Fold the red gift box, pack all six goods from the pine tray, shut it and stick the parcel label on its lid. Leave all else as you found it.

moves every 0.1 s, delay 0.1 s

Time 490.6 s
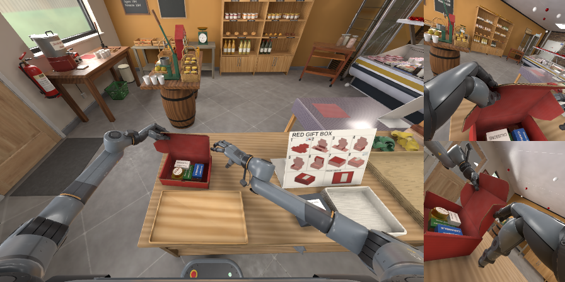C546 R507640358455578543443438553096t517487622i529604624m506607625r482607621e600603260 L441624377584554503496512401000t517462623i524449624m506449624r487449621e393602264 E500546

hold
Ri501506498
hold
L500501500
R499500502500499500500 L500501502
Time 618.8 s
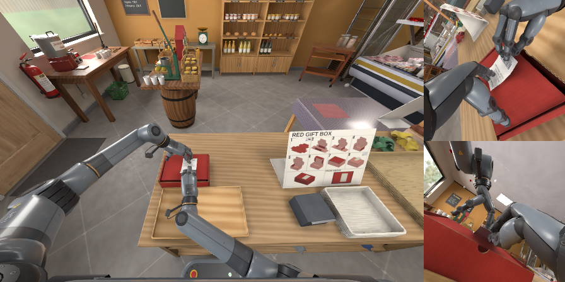C546 R467650343493547588503412547000t517537623i524549624m506550623r486542556e546627244 L453652363488598513401489497096t517513622i529394623m506394624r482393621e397589283 E500546

L499507500
L499508500m500498500
hold
Lm500498501
Lm500498501
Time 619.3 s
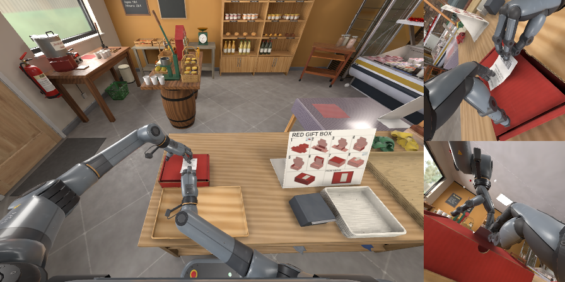C546 R467650343493547588503412547000t517537623i524549624m506550623r486542556e546627244 L453652363489599513401489497096t517513622i529394623m506394624r482393621e397590283 E500546

hold
L499508500m500497501
hold
hold
R500500501500500500500 L500509500
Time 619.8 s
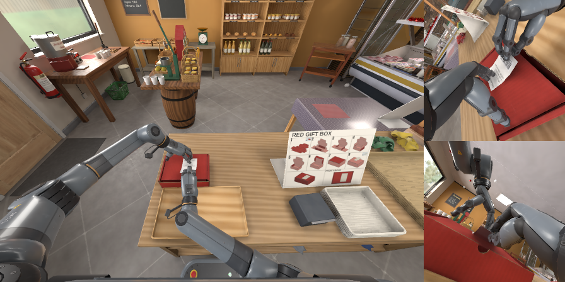C546 R467650343493547588503412547000t517537623i524549624m506550623r486542556e546627244 L453652363489599513401490497096t517513622i529394623m506394625r482393621e397590283 E500546

Lm500496501
hold
L499509500
Lm500495500
hold
Lm500495500
hold
L500508500m500494499
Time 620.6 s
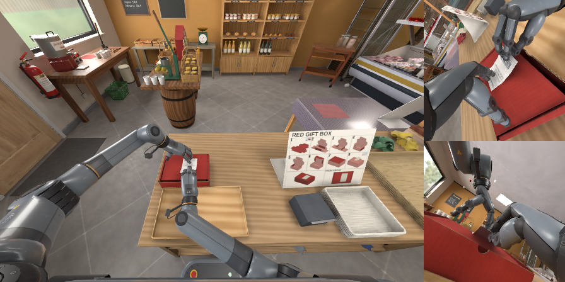C546 R467650344493546588503412547000t517537623i524549624m506550624r486542556e546627244 L453652363490599513401490497096t517513622i529394623m506394625r482393621e397590283 E500546

hold
hold
L500508500
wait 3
Lm500494500
hold
Rt500501500i500498499m500503502
Rt500501500i500503501m500503500
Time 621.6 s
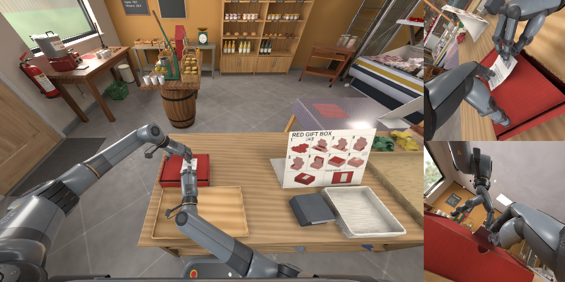C546 R467650343493547588503412547000t517537623i524549624m506550624r486542556e546627244 L453652363489599513401490497096t517513622i529394623m506393625r482393621e397590283 E500546

Rt500501500m500503500
Rt500501500i500503501m500503500
Ri500503501m500503500
Rm500503500
Ri500503501m500503500
